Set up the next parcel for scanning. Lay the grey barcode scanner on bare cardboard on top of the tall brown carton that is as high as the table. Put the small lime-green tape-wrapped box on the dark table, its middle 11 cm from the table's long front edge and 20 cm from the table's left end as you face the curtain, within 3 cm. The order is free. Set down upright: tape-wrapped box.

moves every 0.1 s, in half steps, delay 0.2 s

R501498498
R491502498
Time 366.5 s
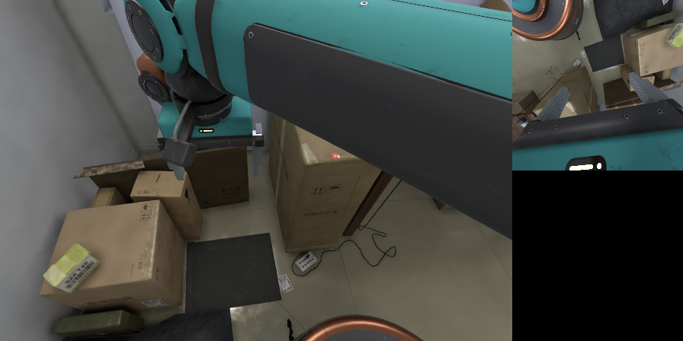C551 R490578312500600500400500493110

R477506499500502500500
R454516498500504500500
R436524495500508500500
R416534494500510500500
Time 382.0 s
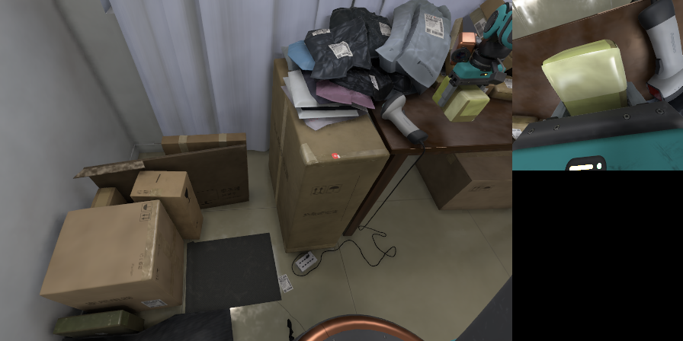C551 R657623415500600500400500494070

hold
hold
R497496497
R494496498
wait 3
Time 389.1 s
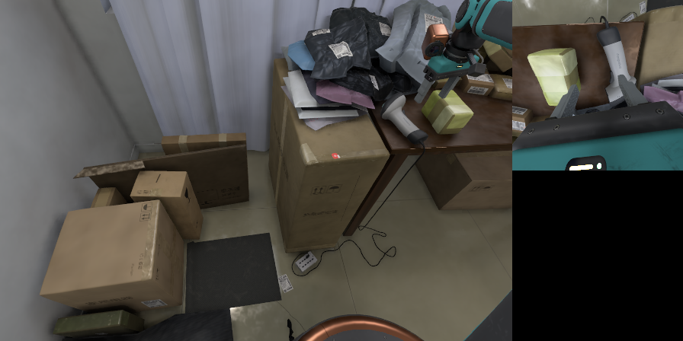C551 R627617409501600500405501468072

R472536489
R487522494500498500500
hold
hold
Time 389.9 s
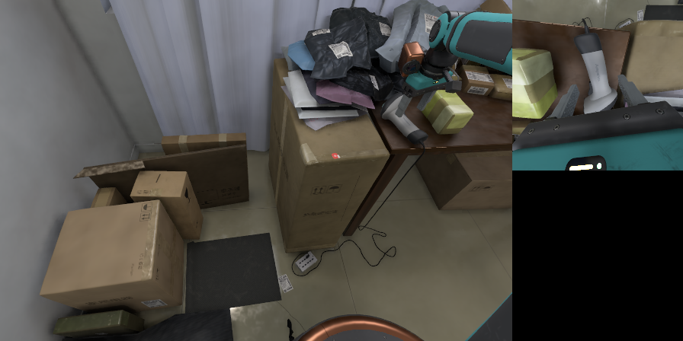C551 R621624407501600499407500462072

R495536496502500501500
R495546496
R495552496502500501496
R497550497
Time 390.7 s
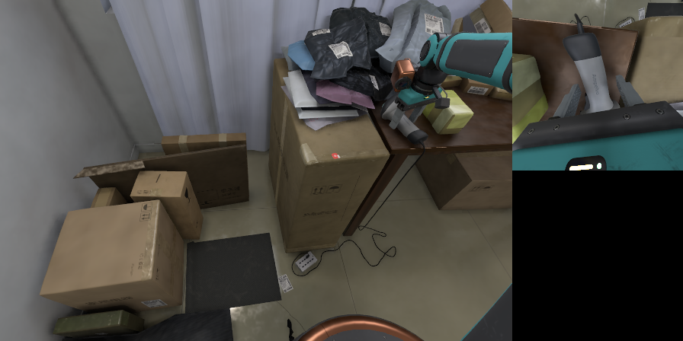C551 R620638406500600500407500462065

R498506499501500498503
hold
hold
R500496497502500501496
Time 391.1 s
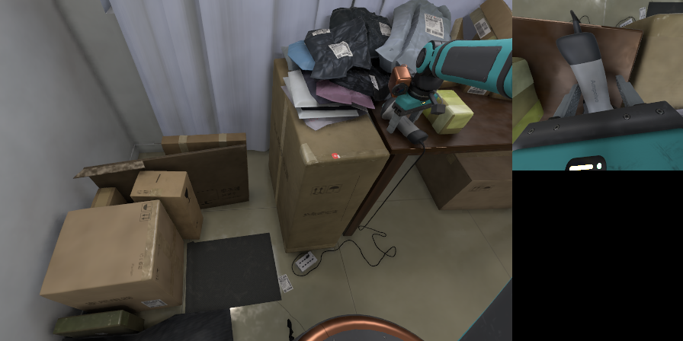C551 R620641406500600500407500462068

R500496497502500501460
R500496497500500500460
R498496499500500500460
R498498499500500500490
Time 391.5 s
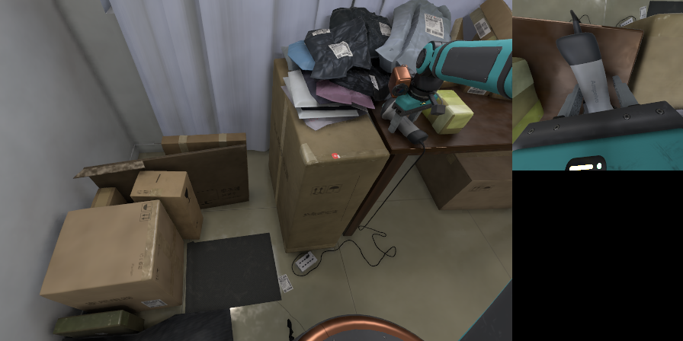C551 R620640406500600501407500462040

R498498499500500500490
R498498499500500500490
hold
hold
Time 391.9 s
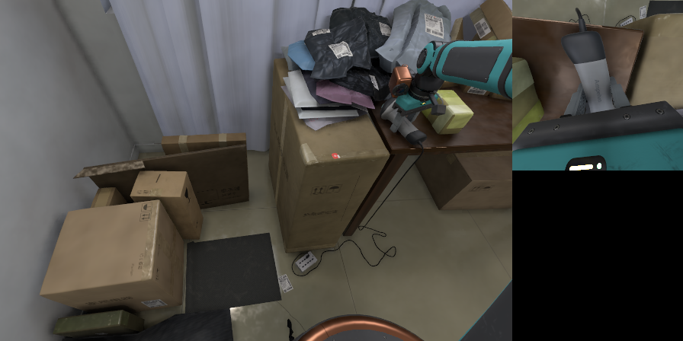C551 R620640406500600501407500462040

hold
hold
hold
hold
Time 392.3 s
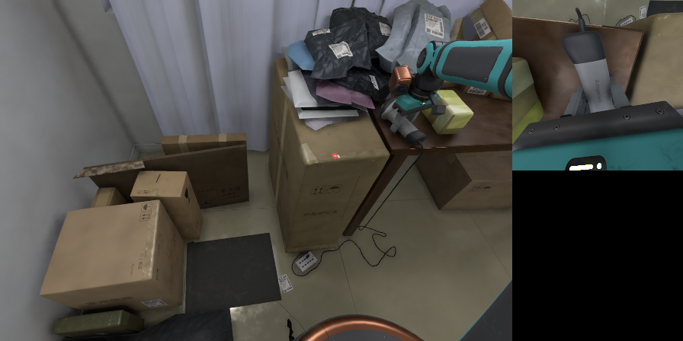C551 R620640406500600501407500462040

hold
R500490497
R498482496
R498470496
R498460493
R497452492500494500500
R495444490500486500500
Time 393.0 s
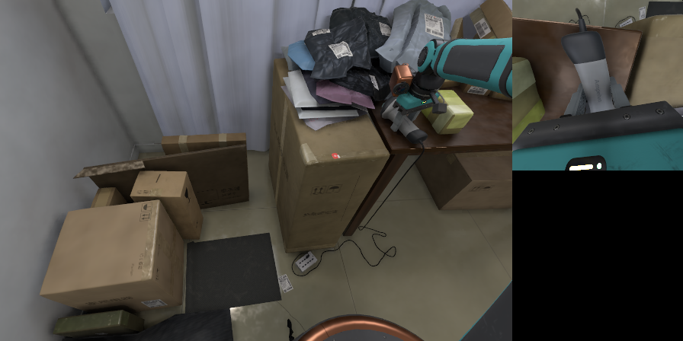C551 R620638406500600500407500462040

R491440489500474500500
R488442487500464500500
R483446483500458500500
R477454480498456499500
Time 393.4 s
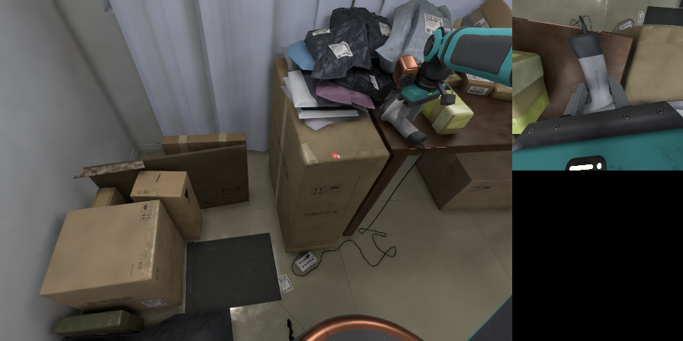C551 R619628404500600501413500451041

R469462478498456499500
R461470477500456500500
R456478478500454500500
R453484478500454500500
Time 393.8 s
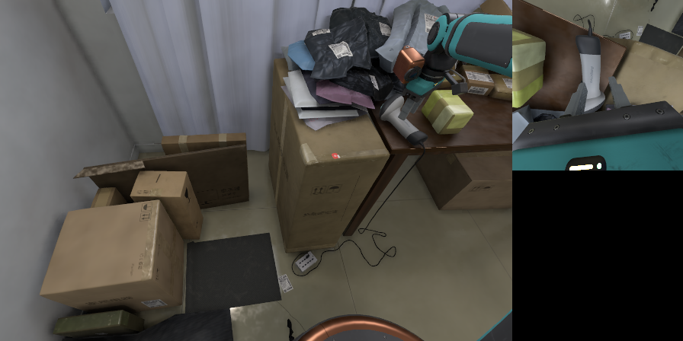C551 R614621401500600500428500431041

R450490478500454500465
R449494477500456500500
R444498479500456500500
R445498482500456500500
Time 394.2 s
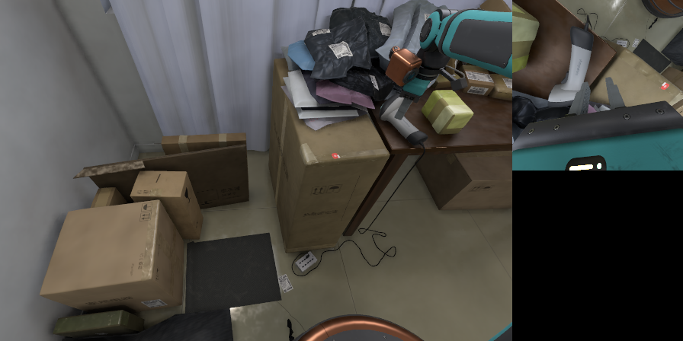C551 R608620398500600500446500416018

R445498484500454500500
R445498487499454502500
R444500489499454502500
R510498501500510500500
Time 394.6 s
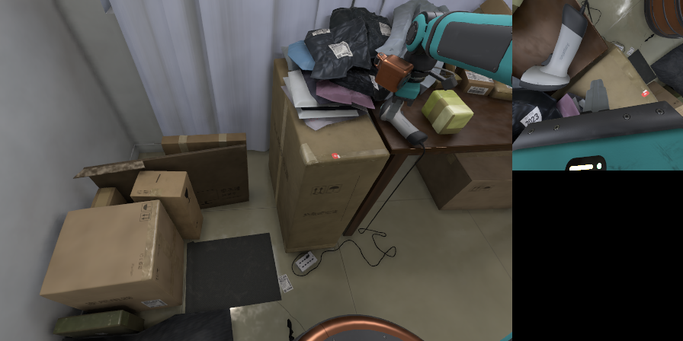C551 R598620395500600500470500405000

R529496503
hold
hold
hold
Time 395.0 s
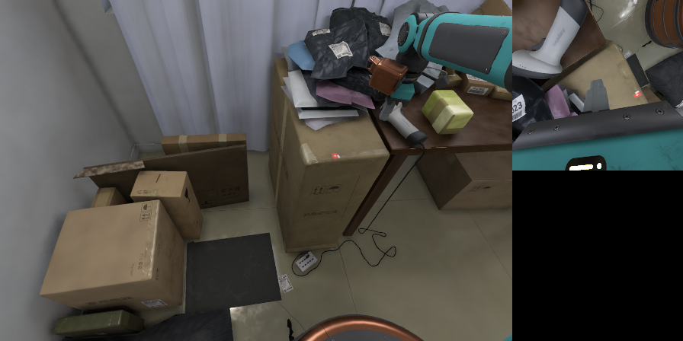C551 R599620396500600500470500405000

R503496500501506498540
R510496503500512500540
R519496508500522500540
R528496511500530500540
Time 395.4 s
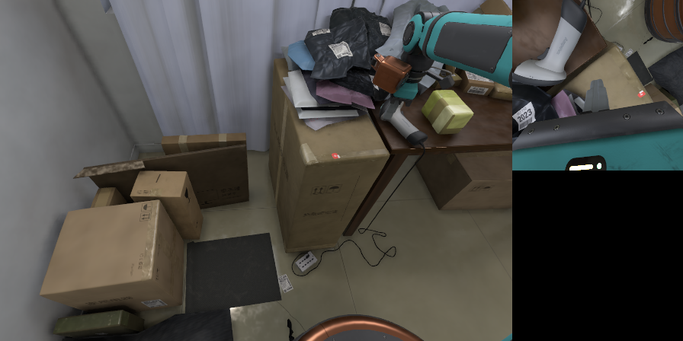C551 R599620396501600500467501406025

R535496514500538500522
R542494515501542498500
R545494518501546498500
R547494519501548498500
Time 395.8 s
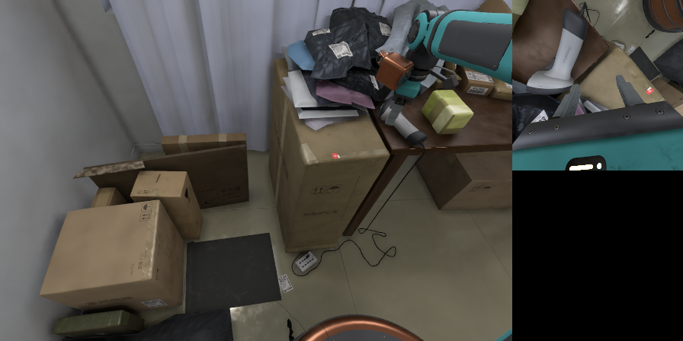C551 R605619398500600500449500414066

R544496519500548500500
R543498521500548500500
R541502520500546500500
R540506518501548498500
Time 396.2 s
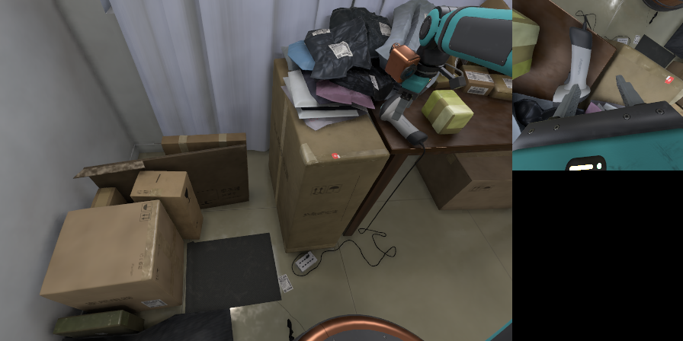C551 R611619401501600500429500429066

R532518515501548498500
R523530510501544498500
R515540505500532500500
R508544499
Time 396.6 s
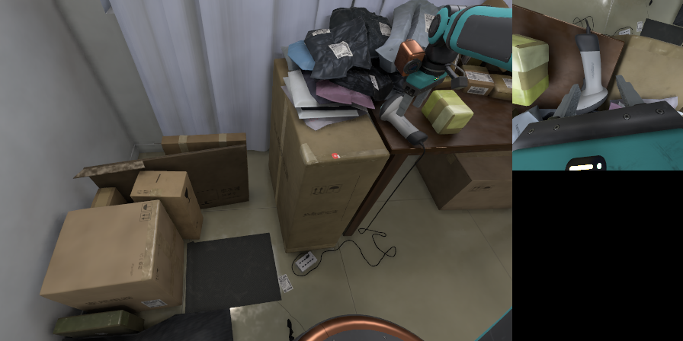C551 R618622405501600500411501454066

R503546497
R500544497
R498546499
R498544499
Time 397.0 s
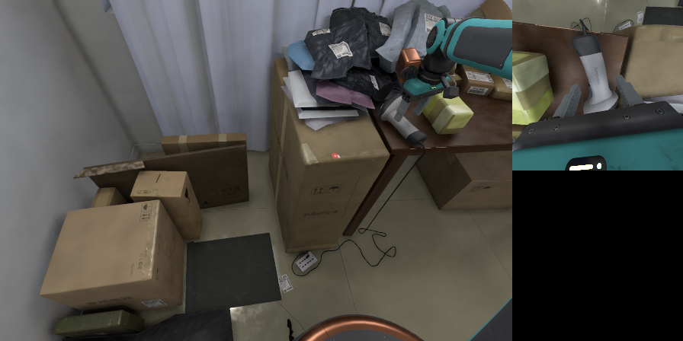C551 R620630405500600500408500461066

R498542499
R500536497
R500530497
R501522498
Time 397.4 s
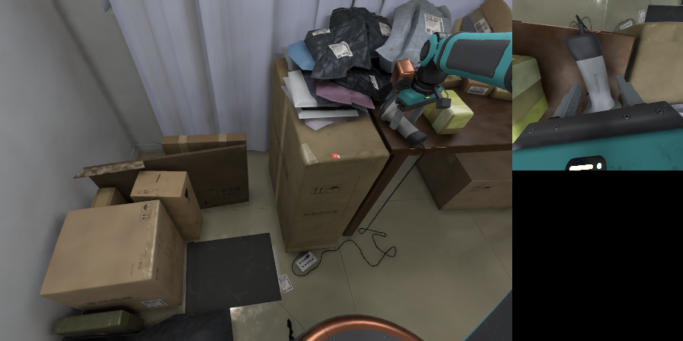C551 R620638405501600500408500461066

hold
hold
R498498499
R498498499501500498460
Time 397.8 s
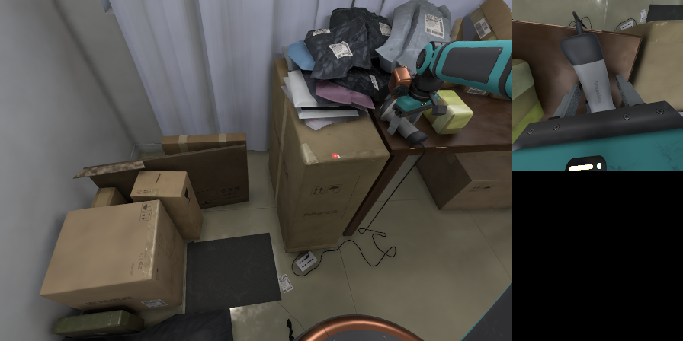C551 R620641405501600500408500461066

R498498499501500498460
R498498499500500500460
R498496499500500500460
hold
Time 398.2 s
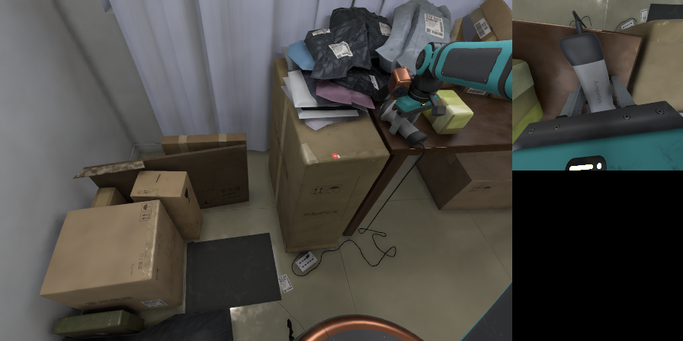C551 R620641405501600500408501461040

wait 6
R498492499
R498488499
R498484499
R498484499
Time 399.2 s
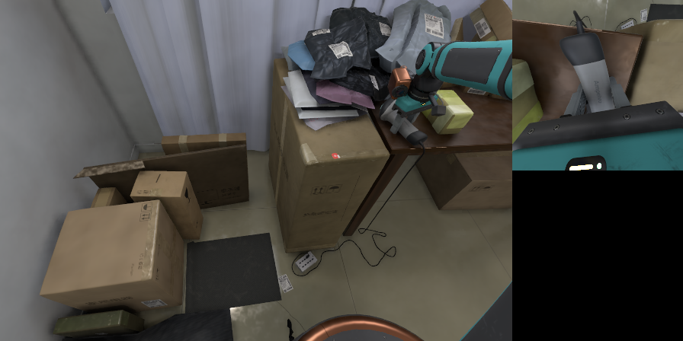C551 R620640405501600500408501461040

R498484499
R497484500
R497484500
R498486499
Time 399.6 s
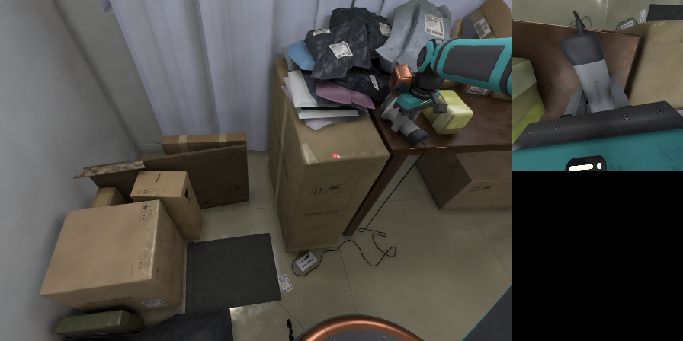C551 R620638405501600500408501461040

hold
hold
hold
hold
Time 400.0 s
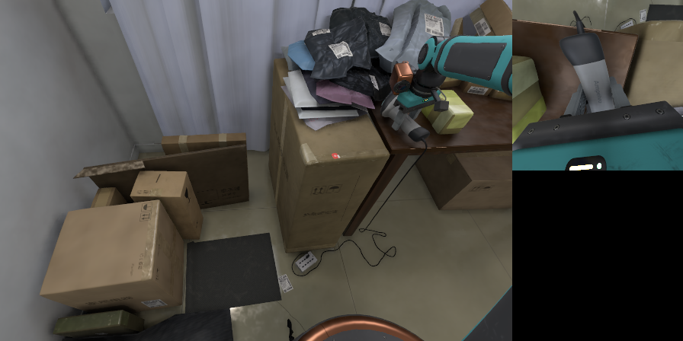C551 R620637405501600500408501461040

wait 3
R497490497
R497482495
R495474493
R494468492
R491462492502492501500
R488456490502482501500
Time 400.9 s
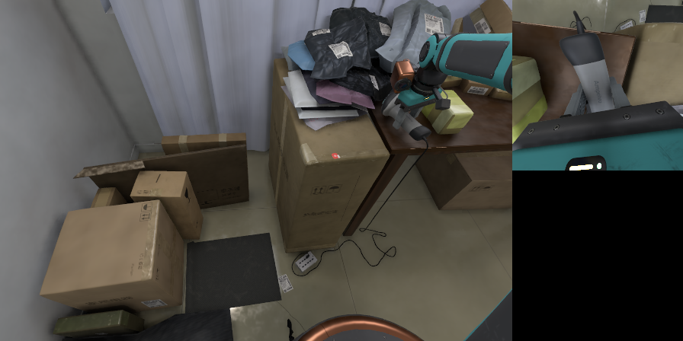C551 R619634404501600500408501461040

R482454484500470500500
R476458482500464500500
R469466481500460500500
R464472480500458500500
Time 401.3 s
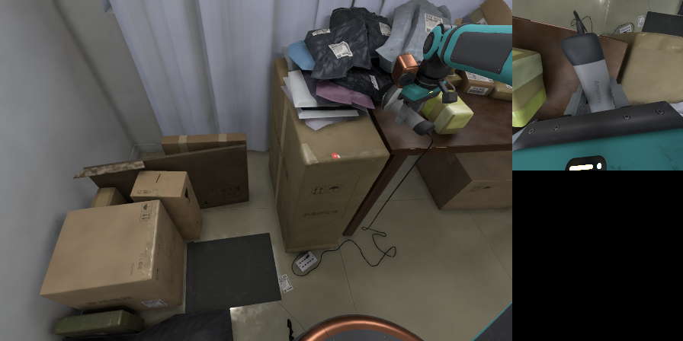C551 R616627402501600500416501446040

R459480478500456500500
R454488477500456500500
R453494478500458500500
R454494479500458500500
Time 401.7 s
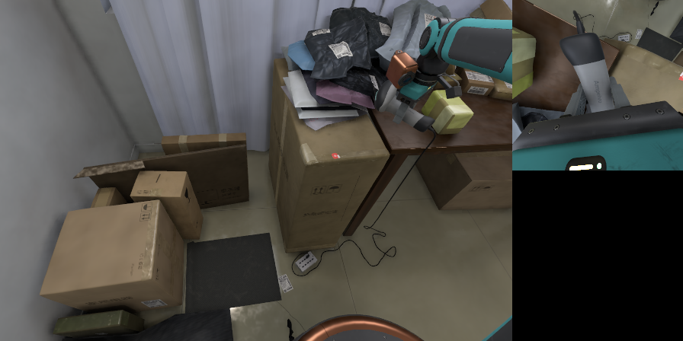C551 R610625399501600500430501429040

R455494482500458500500
R455496485500458500500
R455498488500458500500
R454498489500458500500
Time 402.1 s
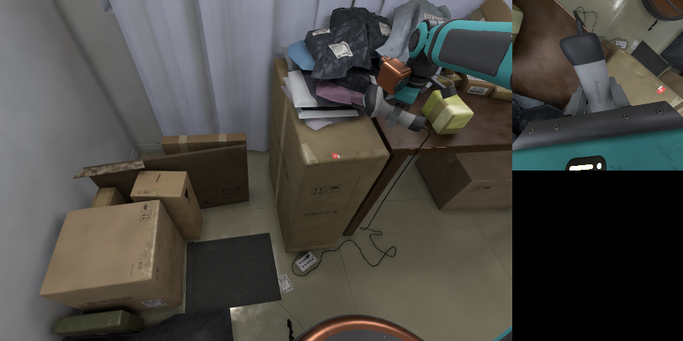C551 R602624396501600500452501412040

R454496489499458502500
R452496491500456503500
R448496493500456503500
R447498494500458500500
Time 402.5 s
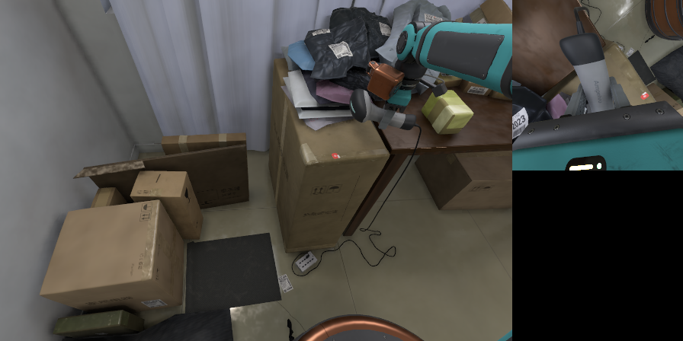C551 R595624395501600500472500404040

R449502495500458500500
R450506497500458500500
R456510496502458501500
R459516496502458501500
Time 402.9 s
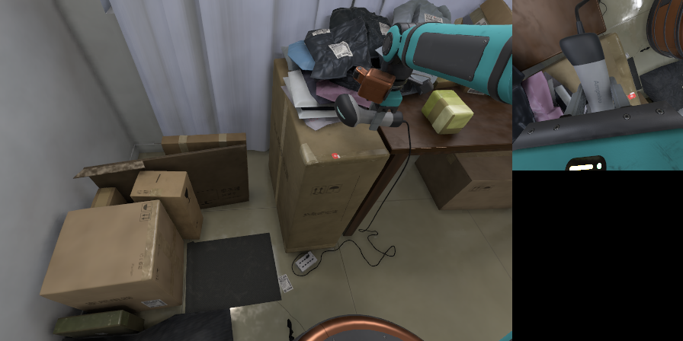C551 R587625394501600500497500400040

R463524494500462500500
R470530492499468502500
R478534492499480502500
R487532494
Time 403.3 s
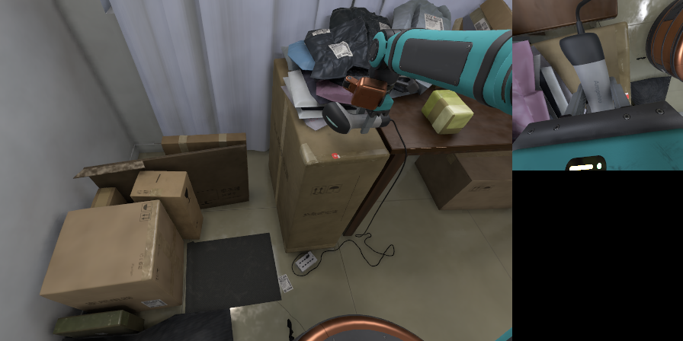C551 R580629394500600500520500402040

R494528498
R497522500
hold
hold
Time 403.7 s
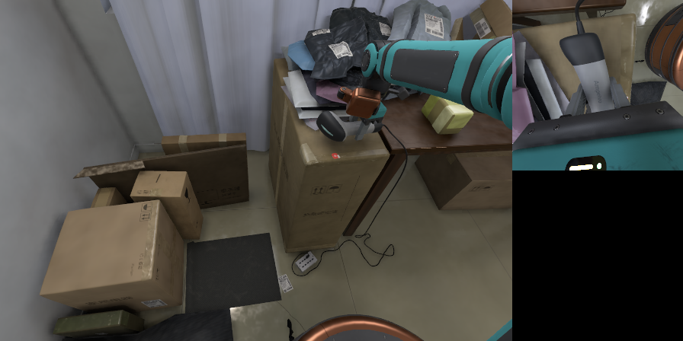C551 R579635393500600500524500403040

hold
hold
hold
hold
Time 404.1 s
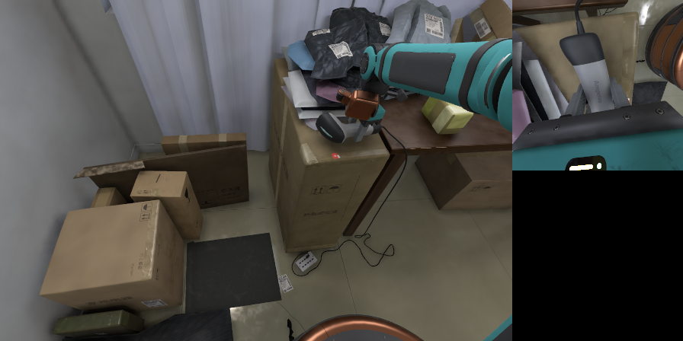C551 R579636393500600500524500403040

R501498498
hold
hold
R501500498
R500506500
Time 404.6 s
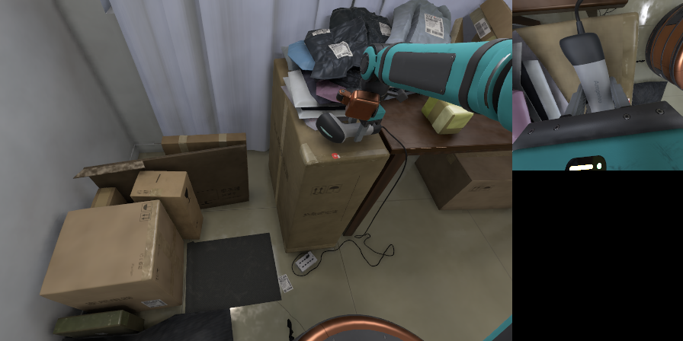C551 R579636393500600500524500403040

R500510500
R500512500
R501510498
R501508498
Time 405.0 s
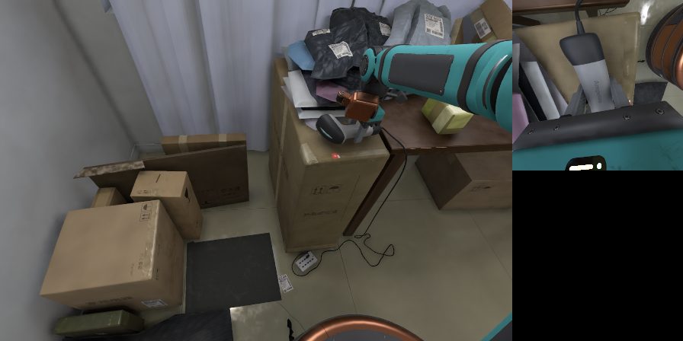C551 R579638394500600500524500403040

R501506498
R498506499
R498506499
R500506497
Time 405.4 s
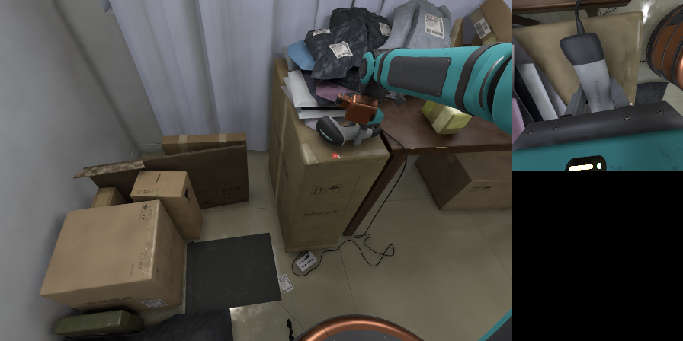C551 R579640394500600500524500403040

R500504497
R501502498
R501502498
R501502498
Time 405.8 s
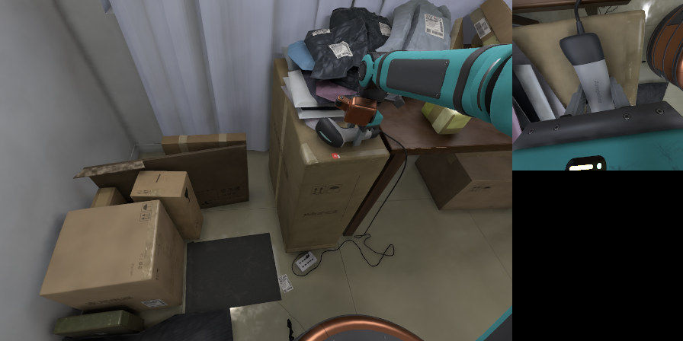C551 R579641394500600500524500403040

R500502497
R500504497
R498496499
hold
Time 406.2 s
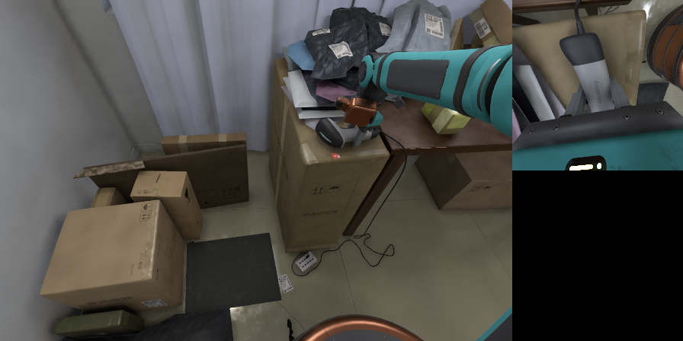C551 R579641394500600501524501403040

hold
hold
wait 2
R500498497500500500532
hold
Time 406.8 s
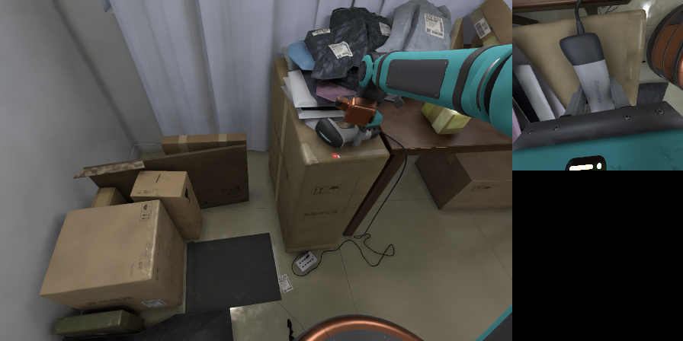C551 R579641394500600500524500403040

hold
hold
R500496497
R498486499
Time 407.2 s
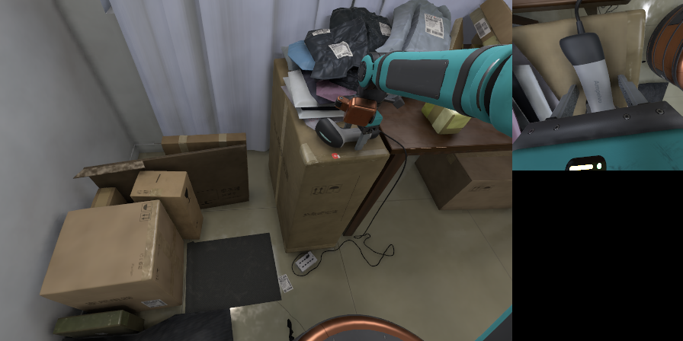C551 R579641394500600500524500403072

R500474500
R499454502
R499438502
R500418500
R501404498500498500509
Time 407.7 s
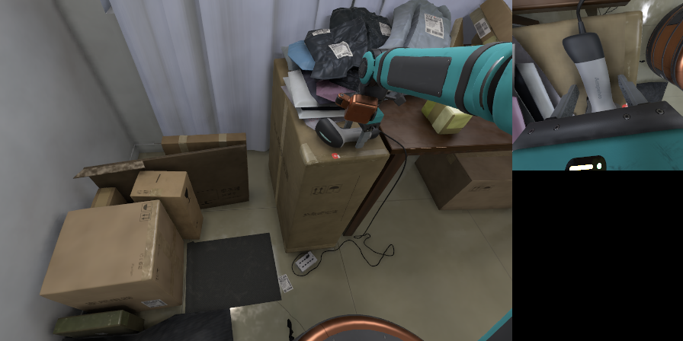C551 R579636394500600500524500403072

R503392497
R504386493500500500516
R505388478
R507392461500500500509
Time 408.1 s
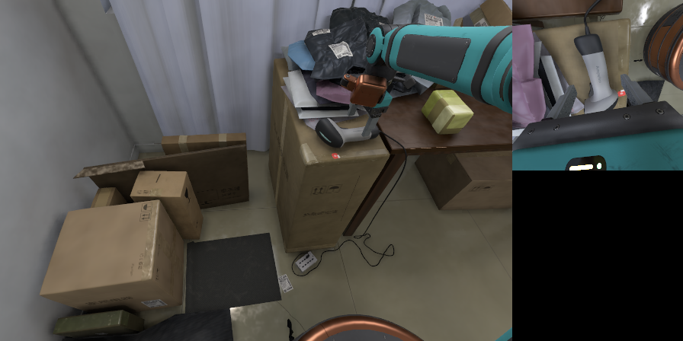C551 R579618394500600500524500403091

R508404444
R508416436500500500507
R508432436
R507446440500500500503
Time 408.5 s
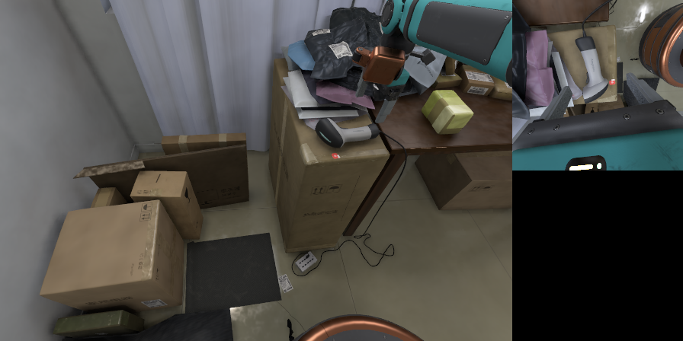C551 R580603388500600500524500403107

R505462449
R504472461
R502484476
hold
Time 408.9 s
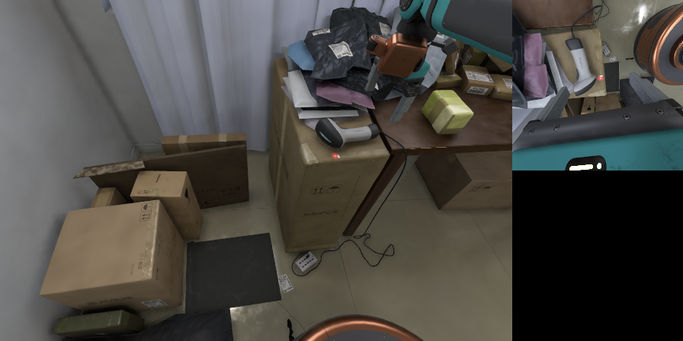C551 R581595378500600501524501403110

hold
R500498497
hold
hold
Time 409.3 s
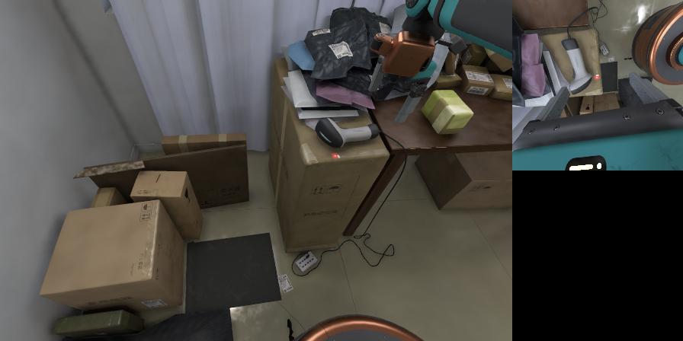C551 R582594376500600500524500403110

hold
hold
hold
hold
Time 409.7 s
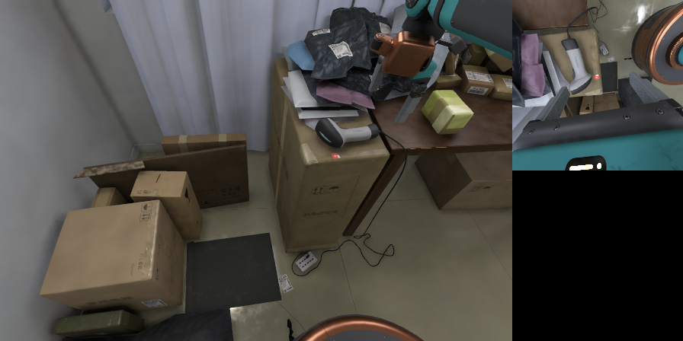C551 R582594376500600500524500403110

hold
hold
hold
hold
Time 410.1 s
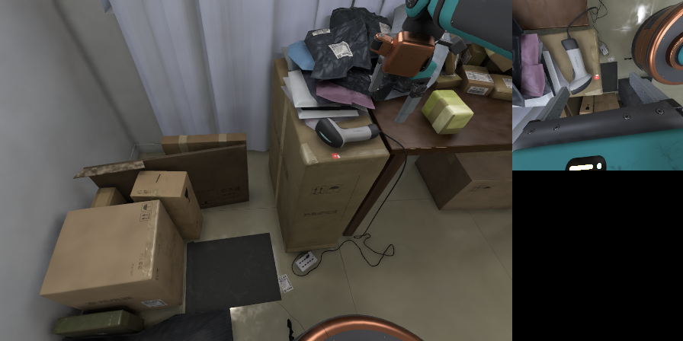C551 R582594376500600500524500403110

done
